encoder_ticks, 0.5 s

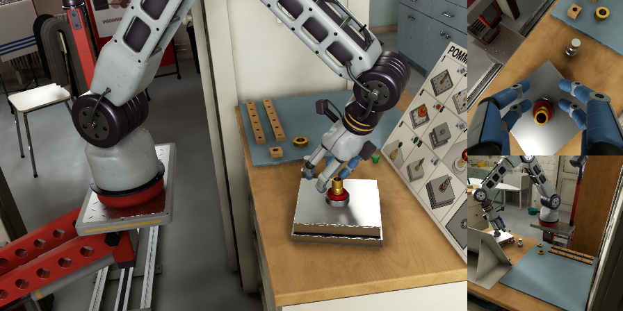R joints 27 34 101 13 71 -70, 719 -165 93, -27 37 -89, 81 58 0, 45, tips 19 -31 147, 18 30 146, -18 31 147, -18 -31 146. Torso joints 403. Base. Camera 519 -952 600, 2 87 -48, 99 -8 -11
2358,2435,3194,2192,2852,1254,45,19,-31,147,18,30,146,-18,31,147,-18,-31,146,403,0,0,2048

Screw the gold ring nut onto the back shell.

2158,2297,3400,2147,2662,1265,36,19,-28,146,18,28,146,-18,28,146,-18,-28,147,403,0,0,2048
